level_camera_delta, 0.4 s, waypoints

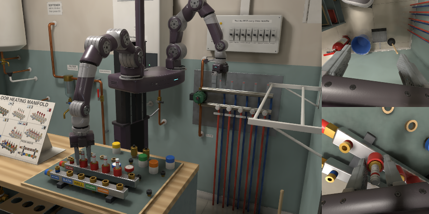R -320 557 1122, 0 100 0, 95 0 32, 35. L 340 351 1690, 0 100 0, 65 0 76, 94. Base. Camera 1505, 0 28 96, 100 0 0

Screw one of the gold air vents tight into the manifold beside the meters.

R500496500500500500511 L500500500500500500500 B500500500
